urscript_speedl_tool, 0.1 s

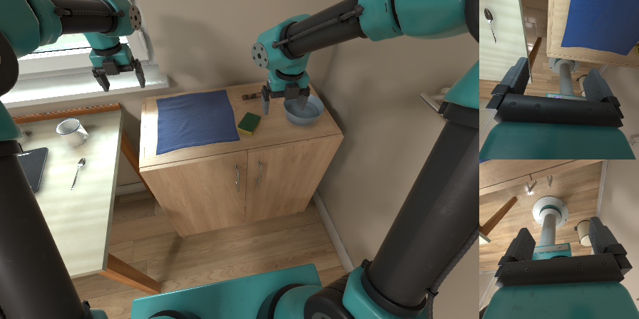R 124 441 518, 0 100 0, 98 0 18, 94. L -346 423 598, 0 100 0, 98 0 18, 94. Camera 692, 0 80 59, 100 0 0

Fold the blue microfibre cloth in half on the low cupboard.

speedl(in_tool([0.000, 0.000, -0.001, 0.00, 0.00, 0.00]), a=5) # right
rq_move(22) # right
speedl(in_tool([0.000, 0.001, 0.000, 0.00, 0.00, 0.00]), a=5) # left
rq_move(22) # left
